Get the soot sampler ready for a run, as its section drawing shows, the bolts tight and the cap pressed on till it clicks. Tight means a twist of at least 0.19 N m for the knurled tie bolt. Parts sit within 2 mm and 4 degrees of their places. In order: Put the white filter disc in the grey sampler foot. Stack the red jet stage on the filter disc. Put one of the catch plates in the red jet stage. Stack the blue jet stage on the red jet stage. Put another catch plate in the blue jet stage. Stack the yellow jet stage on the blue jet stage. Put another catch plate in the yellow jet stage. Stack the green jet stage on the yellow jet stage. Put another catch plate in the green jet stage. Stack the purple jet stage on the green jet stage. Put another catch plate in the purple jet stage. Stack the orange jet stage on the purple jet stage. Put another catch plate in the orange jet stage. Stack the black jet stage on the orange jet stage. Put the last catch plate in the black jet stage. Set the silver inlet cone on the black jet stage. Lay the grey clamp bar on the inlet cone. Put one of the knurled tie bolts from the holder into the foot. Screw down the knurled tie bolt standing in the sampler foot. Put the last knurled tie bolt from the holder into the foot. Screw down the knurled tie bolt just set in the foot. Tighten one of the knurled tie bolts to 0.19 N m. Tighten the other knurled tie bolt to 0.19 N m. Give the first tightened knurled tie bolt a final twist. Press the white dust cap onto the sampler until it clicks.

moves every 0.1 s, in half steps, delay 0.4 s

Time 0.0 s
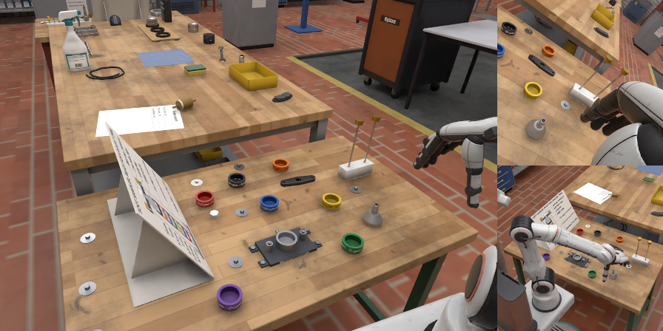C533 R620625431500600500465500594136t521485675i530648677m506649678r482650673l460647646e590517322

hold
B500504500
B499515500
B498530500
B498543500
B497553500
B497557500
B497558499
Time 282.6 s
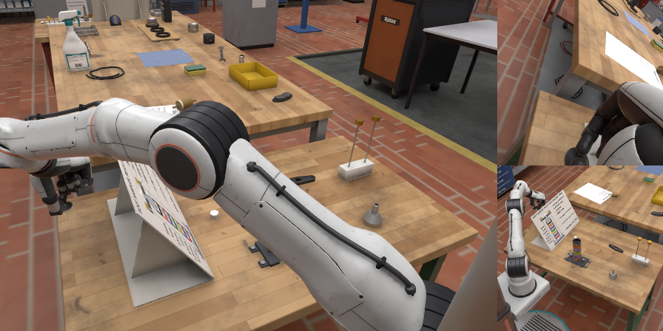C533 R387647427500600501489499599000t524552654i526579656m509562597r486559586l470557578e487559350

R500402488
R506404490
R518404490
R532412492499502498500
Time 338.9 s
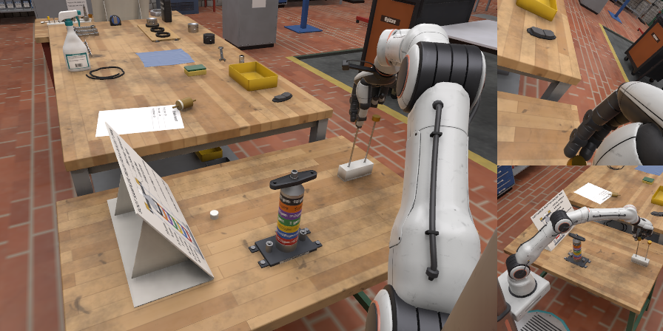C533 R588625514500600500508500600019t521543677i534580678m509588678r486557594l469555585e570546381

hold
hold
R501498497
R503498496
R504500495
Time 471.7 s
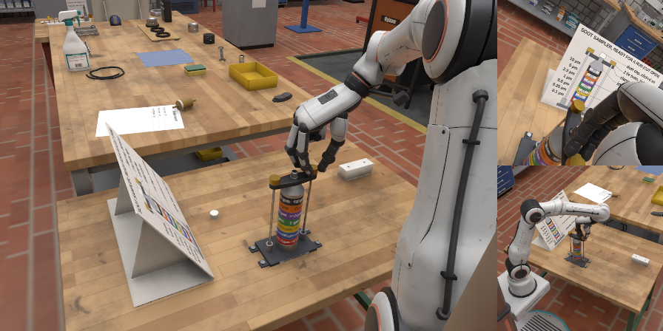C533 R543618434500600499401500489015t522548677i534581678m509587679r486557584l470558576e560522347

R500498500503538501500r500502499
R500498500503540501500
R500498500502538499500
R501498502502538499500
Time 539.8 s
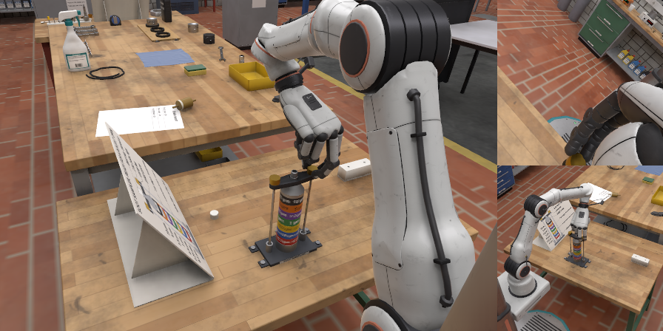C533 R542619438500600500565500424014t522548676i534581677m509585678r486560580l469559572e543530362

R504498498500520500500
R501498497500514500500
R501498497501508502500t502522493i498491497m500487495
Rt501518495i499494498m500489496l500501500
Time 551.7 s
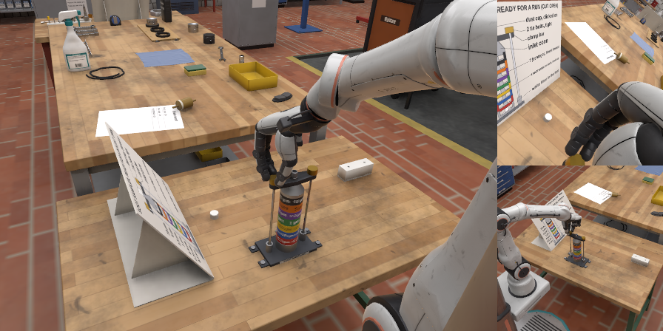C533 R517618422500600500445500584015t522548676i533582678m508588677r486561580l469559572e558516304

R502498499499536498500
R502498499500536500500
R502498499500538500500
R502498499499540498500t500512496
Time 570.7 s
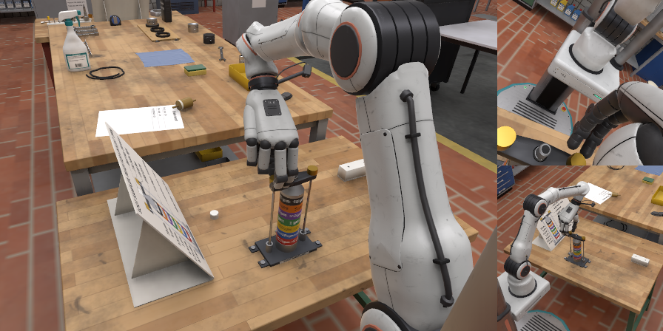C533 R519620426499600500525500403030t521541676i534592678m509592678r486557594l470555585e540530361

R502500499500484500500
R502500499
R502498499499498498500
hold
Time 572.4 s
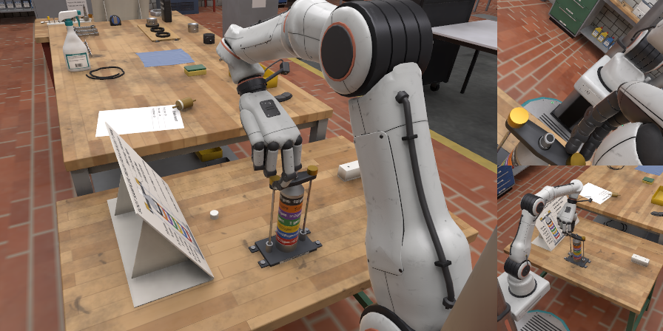C533 R519619426500600500552500414020t521545676i534585678m509588678r486557594l470555585e537529359

R503498496501530502500t503526491i498489496m499486495r500500496l501501496
R503498496501530502500r500500496l501501497
R503498496500528500500r500500496l500501497
R503498496500528500500r500501496l500501497
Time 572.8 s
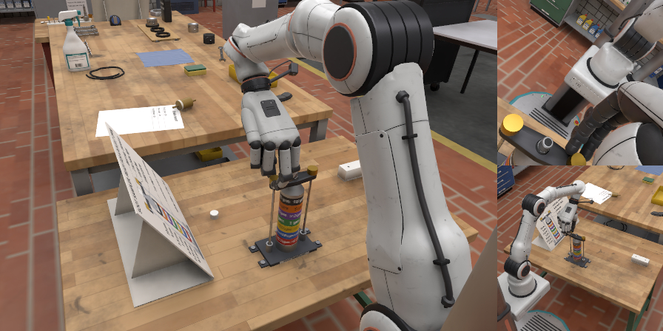C533 R519620426500600500538500408016t521547676i533583677m509587677r486557592l470556583e538530361

R503498496501528502500r500501496l500501497
R503498496501528502500
R503498496501530502500r499501496l500501497
R501498497500530500500
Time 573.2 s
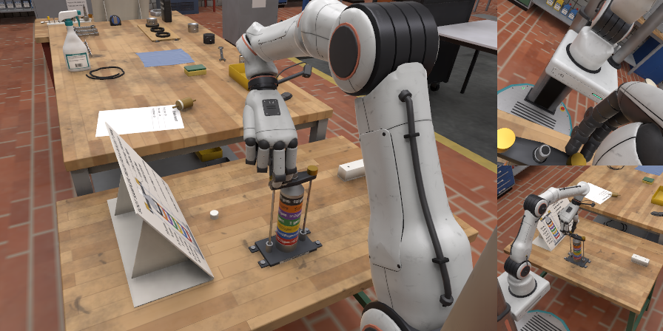C533 R519620426500600500517500401015t521548676i533582677m509586677r486557587l470557578e540530362

R501498497500526500500
R502498499501520502500r500502498l500501499
R501498497501514502500
R501498497501508502500t502521493i498492497m500489495l500500499
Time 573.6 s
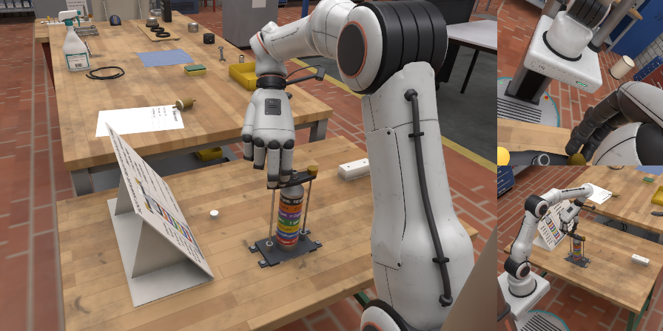C533 R520620426500600500495500400015t521547676i533582677m509586677r486558583l470558575e542530362

Rt502517495i499494498m500491496r499502499l500500499
hold
hold
Rt501512497i499496499m500494498
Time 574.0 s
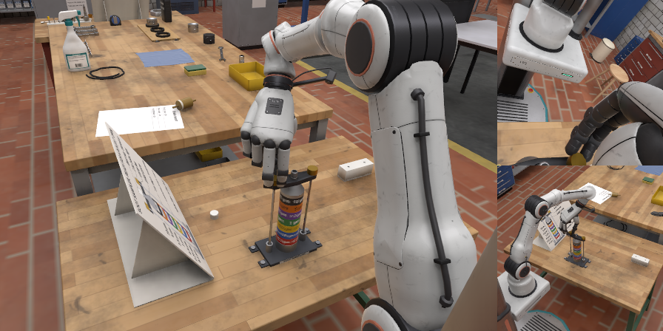C533 R520620425500600500479500402015t521547676i534582677m509586678r486560580l469560573e544529361

Rt500503500i499499500m500498500r500499500
Rt500499500i500501500m500501500
R502498499t500499500i500501500m500501500
Rt500498499i500502499m500502499
Rt500498500i500502500m500502500
Rt500496500i500504500m500504500
Rt500498500m500503500
Rt500498500i500504500r500498503l501497503
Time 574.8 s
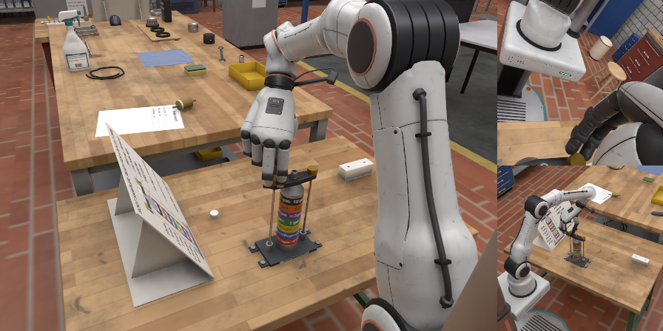C533 R520619425499600500478500402019t521545676i534584677m509588678r485560579l468560572e545529361

Ri500504501r500498508l500498503
Rr500498507l501497508
Rl501499505
Ri500501500r500500503l502497505
Rr500500503l501498504
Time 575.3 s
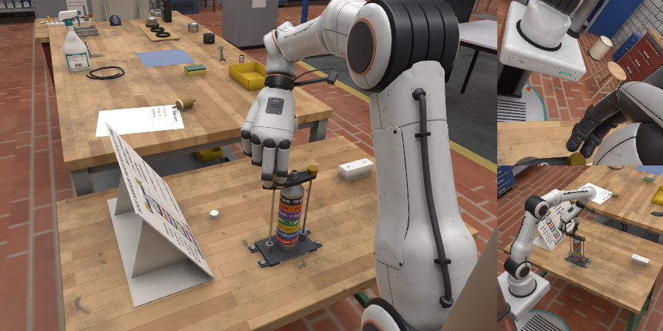C533 R520619425499600500478500402026t521542676i534588677m509592678r486560580l469559572e545529361

hold
R501498497500498500500r500500503
R501498497500492500500r500500503l501501502
R502500499500484500500r500500503
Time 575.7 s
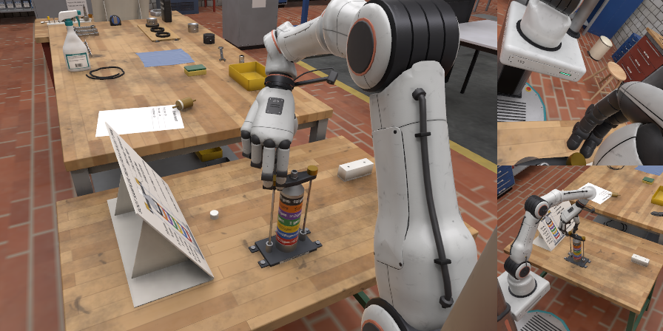C533 R520619425499600500478500402028t521542676i534591678m509592678r486558587l469556579e545529361

R502500499502474499500
R502500499500468500500r500499502l500501501
R499498498499466498500
R500498500499466498500
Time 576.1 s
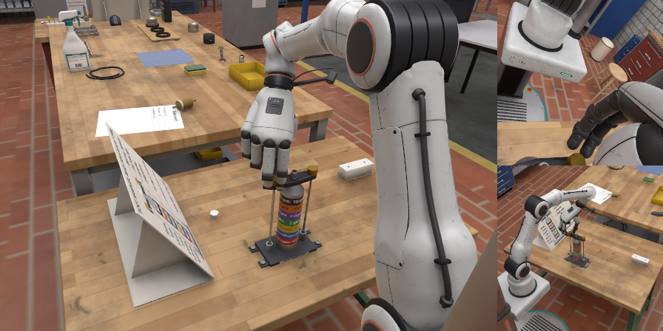C533 R520619425499600500480500402029t521541676i534592678m509592678r486558591l470554583e544529361

R499498498500466500500
R502500499500466500500
R502500499501468497500
R502498499501468497500
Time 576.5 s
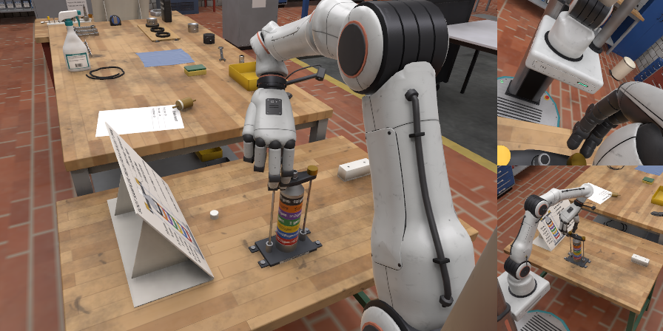C533 R520620426499600500503500400029t521541676i534592678m509592678r486557594l470556585e542530362

R501498497500466500500
R501498497500470500500
R500500500501476497500
R500500500501482497500
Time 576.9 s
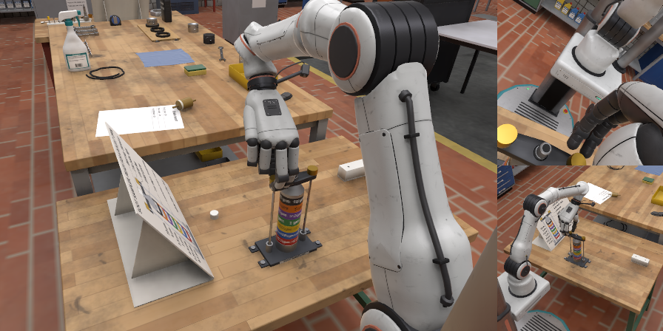C533 R519620426499600500528500404029t521541676i534592678m509592678r486557594l470556585e539530361

hold
R503498496500498500500
hold
hold
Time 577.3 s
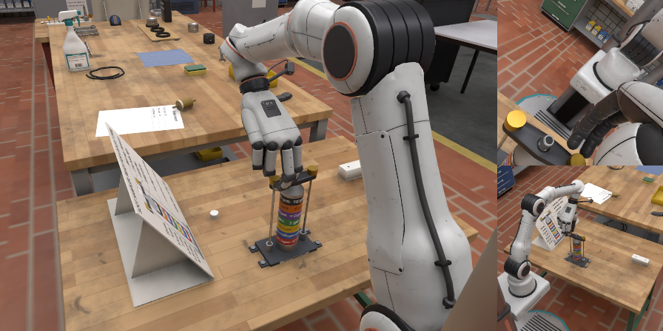C533 R519620426500600500549500413029t521541676i534592678m509592678r486557594l470556585e537529359

R502498499t500503500i500497500m500497500
Rt500504500i500495500m500496500
Rm500496500
Rt500503500i500495500m500495500
Rt500503500i500495500m500499500
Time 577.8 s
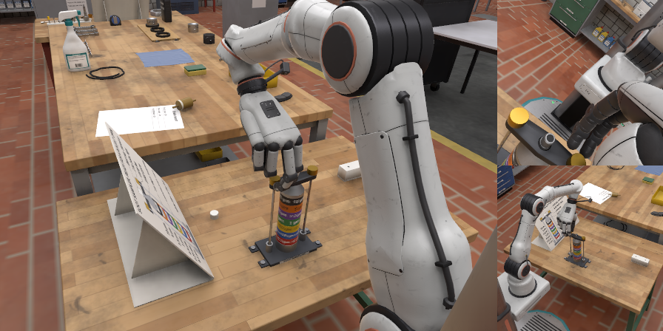C533 R519620426500600500552500415029t521541676i534592678m509592678r486557594l470556585e537529359

Rt500498500i500495500m500501500
R502498499500502500500t500498500i500495500
R502500499500506500500i500494500
R502500499501514502500t501507499i499496499m500496499r500500499l500500499
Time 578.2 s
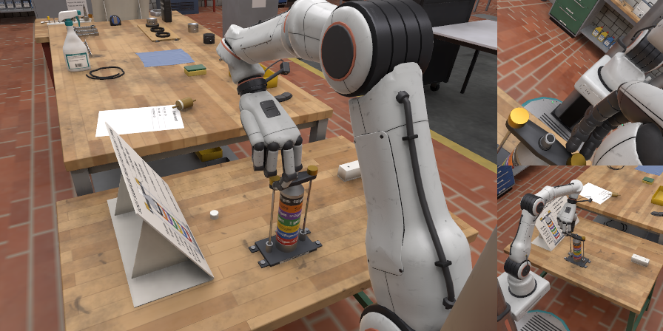C533 R519620426500600500552500414021t521545676i534587678m509588678r486557594l470556585e537529359

R502500499501522502500t502518496i498492497m499491497r500500496l500500496
R502502499500526500500t503527491i497488494m499487495l501500496
R502500499500528500500t503527491i497487495m499488495r500500496l501501496
R501500497501530502500t503527491i497486495m500487495r500500496l501501496
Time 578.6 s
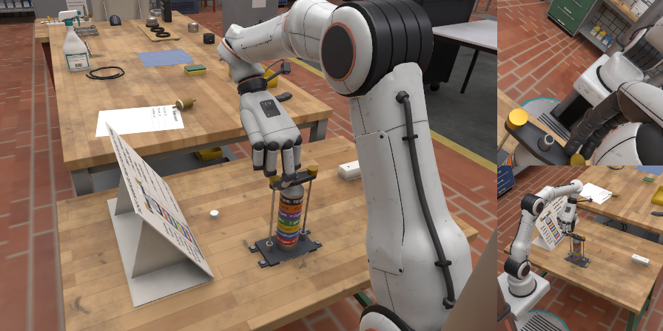C533 R519619426500600500550500413021t521544676i534582679m509589678r486557594l470556585e537529359

R503498496501530502500r500500496
R503498496501530502500t502526491r500501496l500501497
R501500497501530502500i497487495m499486494r500501496l500501497
R501500497501528502500
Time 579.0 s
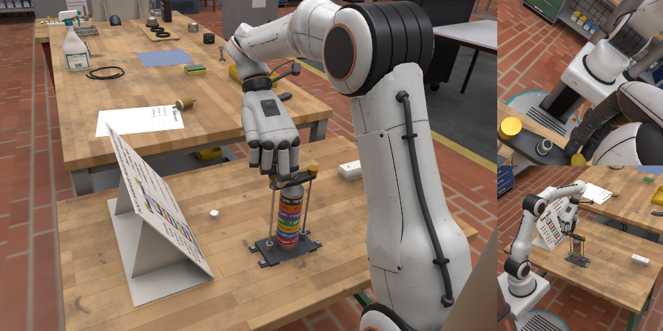C533 R519619426501600500533500406014t521548676i534580678m509587677r486557590l470556581e538530361

R501500497498528501500r500501496l500501497
R501500497498528501500
R501500497501528502500
R501500497503528501500r499502498l500501498
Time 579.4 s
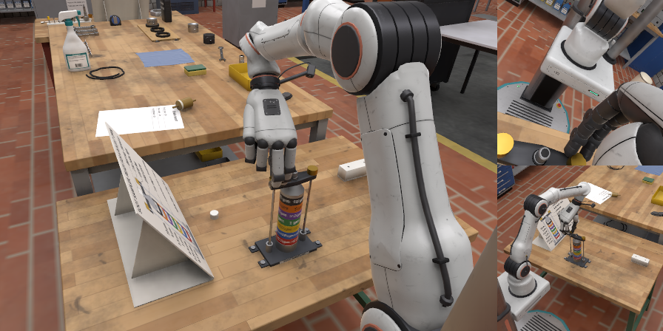C533 R520619426500600500511500401014t521548676i534580678m509587677r486557585l470558577e540530362

R501498497501522502500
R501498497501514502500
R501500497501506502500i497488495r500502499
hold
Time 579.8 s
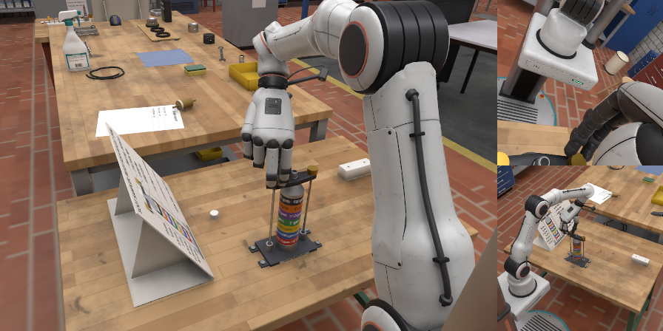C533 R520619426500600500490500401013t521548676i534580678m509586677r486558581l469559574e543530362

hold
Rt502517494i498492497m500491496
Rt500504499i500498499m500498499r500499500
Rt500499500i500501500m500501500
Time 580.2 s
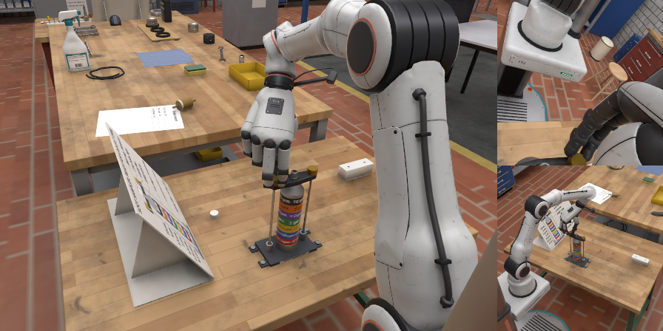C533 R520619425500600500478500402013t520548676i534580678m509587677r486560580l469559572e544529361

Rt500499500i500501500m500501500
Rt500498500i500502500m500502500
Rt500498500i500502500m500502500
Rt500495500i500509500m500506500r500499502l500499502
Rt501494500i500511500r500496505l501496504
Ri499510500m500502500r500498509l501497507
Rt501499500i500503500m500499500r500499506l501499505
Rr500500504l501500503
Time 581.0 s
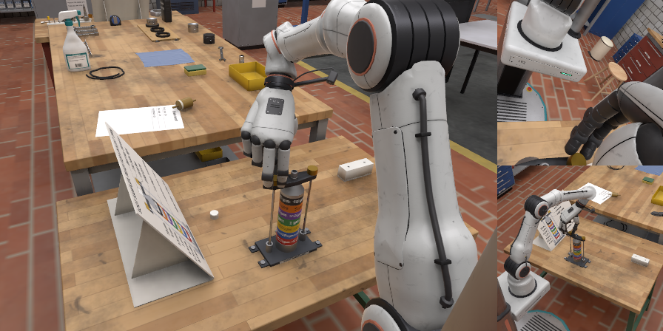C533 R520620425499600500478500402020t520545676i534583678m509590678r486560580l469559572e545529361

Rr500500503l500501504
hold
Rr500500503l500500504
Rr500500503
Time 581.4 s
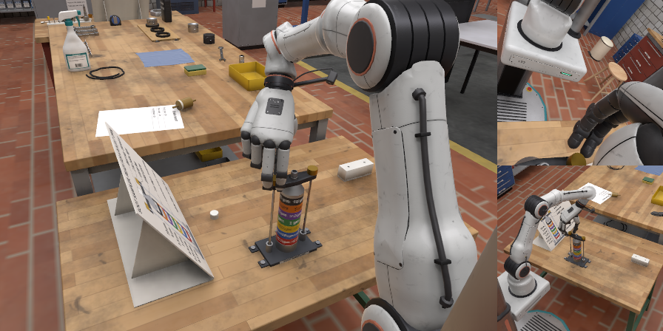C533 R520620425500600500478500402032t521540676i534593678m509593678r486557588l469556579e544529361

Rr500500503
R502498499500492500500l501499501
R502498499500484500500
R500498500500474500500
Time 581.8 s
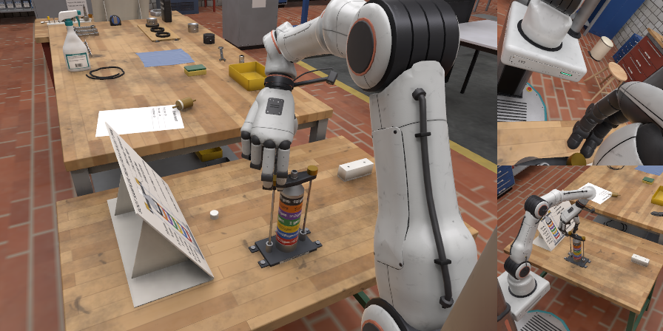C533 R520620425499600500478500402030t521540676i534592678m509592677r486557591l469557583e544529361

R499500498500468500500
R499500498499466498500
R502500499501468497500
R502498499502466499500
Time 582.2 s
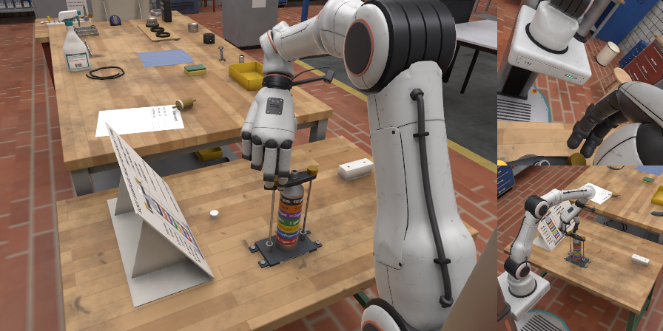C533 R520619426499600500486500401030t521540676i534592678m509592677r486557594l470555584e544529361

R501498497500466500500
R499498498499466498500
R500500500499468498500
R501500497499466498500
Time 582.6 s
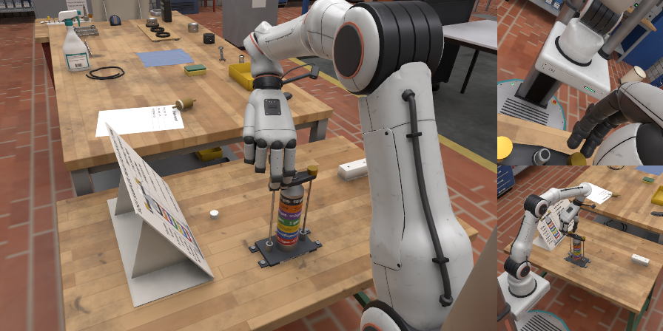C533 R520620426499600500512500401030t521540676i534592678m509592677r486557594l470555584e541530362

R501498497500468500500
R501498497502476499500
R502498499502484499500
hold
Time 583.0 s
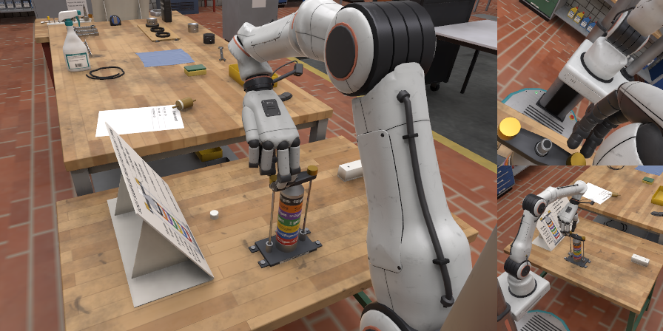C533 R519620426499600500537500407030t521540676i534592678m509592677r486557594l470555584e538530361

hold
hold
hold
Rt500503500i500497500m500497500
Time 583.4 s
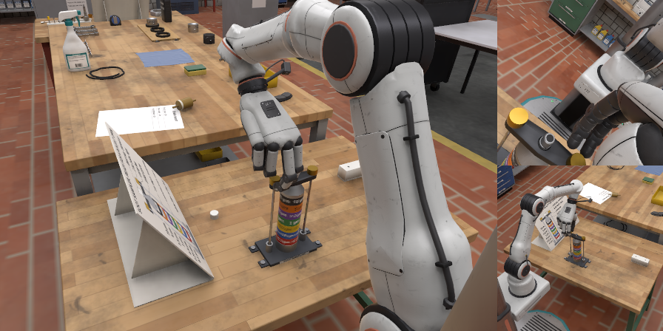C533 R519620426499600500552501414030t521540676i534592678m509592677r486557594l470555584e537529359

Rt500504500i500496500m500496500
Rm500496500
Rt500503500i500496500m500496500
Rt500503500i500496500m500496500
Ri500496500m500496500
Rt500498500i500496500m500501500
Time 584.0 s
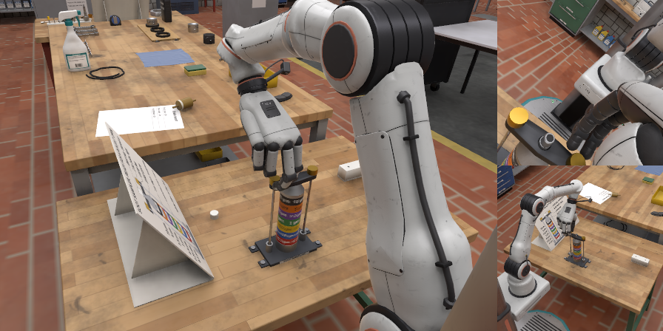C533 R519620426500600500552500414024t522543676i534589678m509589678r486557594l470555584e537529359

R502498499500506500500i500496500
R502500499500514500500i500496500
R502500499500522500500t500502500i499500500m500498500
R502500499500528500500t501513497i498495498m500493498r500500498l500500498
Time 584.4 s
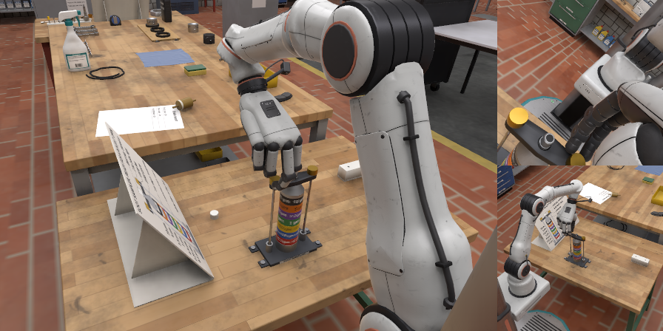C533 R519619426500600500552500414019t522545677i534585678m509587678r486557594l470555584e537529359

R502500499500528500500t502524493i498491496m500488495r500500496l500500496
R501498497501528502500t502527491i498488495m500486494r500500496l501500496
R503498496501530502500r500500496l501501496
R503498496501530502500i497488496m499486494r500500496l501501496
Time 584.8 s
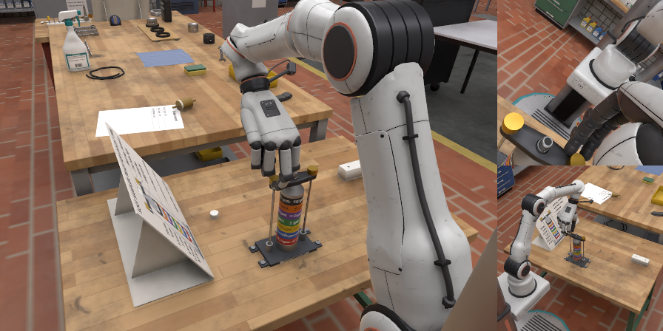C533 R519619426500600500541500409019t522544676i534582678m509588678r486557594l470555584e537530360

R503498496501528502500t503525491i497489496r500500496
R503496496500528500500r500501496l500501497
R501498497498528501500r500501496l500501497
R502498499499528503500
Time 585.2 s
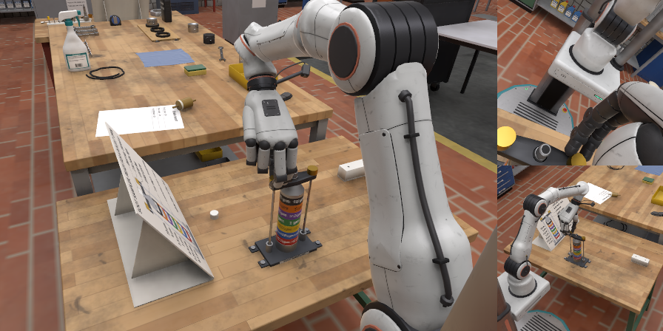C533 R519620426500600500519500402014t521548676i534581677m509586678r486557589l471556579e539530362

R501498497501530502500r499501496l500501497
R501498497503528501500
R501496497501522502500
R501496497501514502500r500502499l500501499
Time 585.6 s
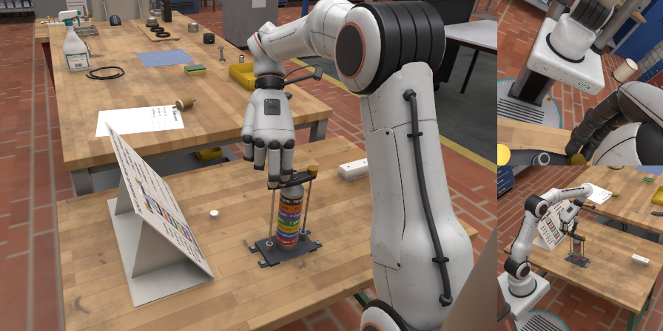C533 R520620426500600499498499400014t522548676i533581677m509586678r486558583l470557575e542530362

hold
R501496497500502500500
Rr499502499
hold
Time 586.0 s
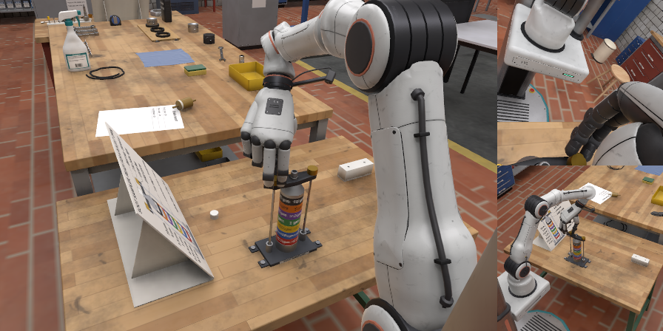C533 R520620425500600500479500402014t521548676i533581677m509586678r486558581l469558573e544529361

Rt503517495i499493498m500491497r500501499
Rt501504499i500498499m500498499r500499500
Rt500499500i500501500m500501500
R502498499t500499500i499502500m500501500
Rt500498500i499502500m500502500
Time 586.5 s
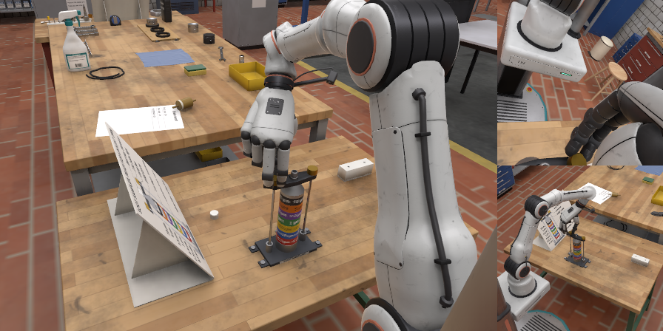C533 R520620425500600500478500402015t521548676i534581677m509587678r486561579l469559572e544529361

Rt500498500i500502500m500502500
Rt500495500i500507500m500504499r500499502l500499502
Rt500497500i500509500m500504499r501496505l501496504
Rt500498500m500502500r500498509l501497507
Ri500503501r500499506l501499504
Rt501499501r500500504l501500503
R501498497r500500503l500500502
